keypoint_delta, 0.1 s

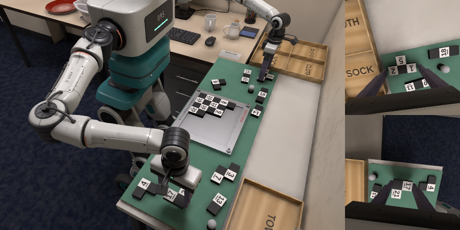R 5 703 337, 0 100 0, -87 0 50, 67. L 457 742 1016, 0 100 0, -51 0 -86, 112. Base. Camera 788, 0 72 69, 100 1 0

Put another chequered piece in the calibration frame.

R501499504496500505504500495 B500500500
